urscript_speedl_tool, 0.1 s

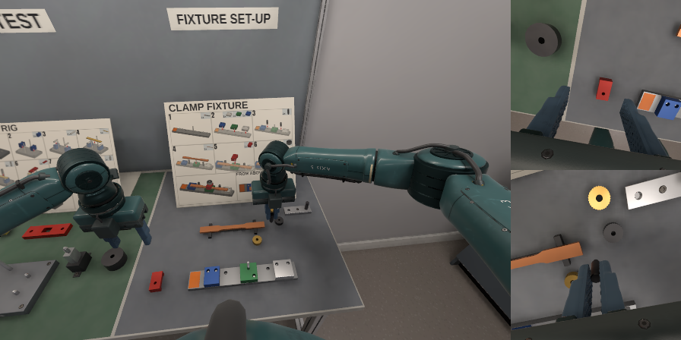R 48 506 399, 1 100 0, 100 -1 9, 11. L -283 439 273, 0 100 0, 99 0 11, 60. Base. Head -6 40. Camera 583, 0 64 77, 100 0 0

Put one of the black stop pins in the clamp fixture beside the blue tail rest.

speedl(in_tool([-0.177, -0.191, 0.014, -0.02, 0.04, 0.01]), a=5) # right
rq_move(255) # right
speedl(in_tool([0.000, 0.000, 0.000, 0.00, 0.00, 0.00]), a=5) # left
rq_move(117) # left
set_base([0.000, 0.000, 0.00])
set_head([0.00, 0.00])
